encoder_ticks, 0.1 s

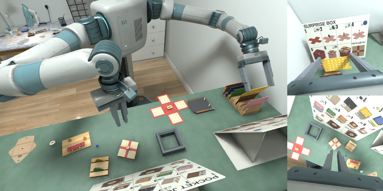R joints 95 67 -80 114 -83 103 60, 513 -407 260, 1 -2 -100, -21 -98 2, 18. L joints 74 46 -72 95 63 -50 22, 808 204 206, 65 -38 -66, -50 -87 0, 119. Torso joints 705. Base. Camera 804 -549 707, -52 46 -72, 70 71 -4
3133,2815,1133,3350,1100,3220,2730,18,2892,2567,1227,3126,2766,1475,2299,119,705,0,0,2048

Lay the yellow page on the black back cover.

3133,2815,1134,3349,1100,3220,2730,18,2950,2513,1194,3116,2824,1320,2319,115,705,0,0,2048
